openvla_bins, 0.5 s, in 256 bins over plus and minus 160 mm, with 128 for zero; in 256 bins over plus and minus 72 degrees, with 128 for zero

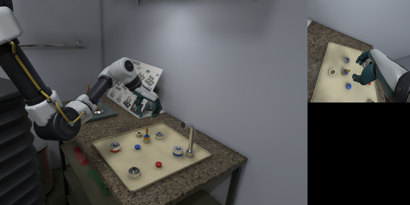R -27 49 907, -5 93 36, 98 -2 20, 38, tips 15 20 124, 24 73 125, 7 74 125, -10 40 66, -22 39 60. Base. Camera 512, 5 -93 -36

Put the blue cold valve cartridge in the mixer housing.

127 151 142 128 127 127 101 128 128 128 128 128 128 128 128 128 128 128 128 128 128 128 128 128 128
